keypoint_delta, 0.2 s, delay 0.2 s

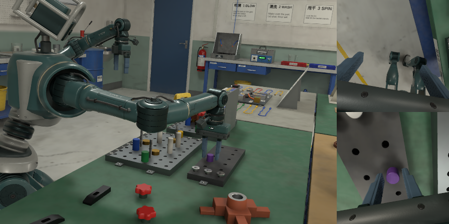R 178 426 1139, 0 100 0, -91 0 41, 36. L -217 204 1650, 0 100 0, 52 0 -86, 110. Base. Camera 467, 2 24 97, 100 -7 0

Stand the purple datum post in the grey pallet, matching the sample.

R500502500494500501505500496 L500500500
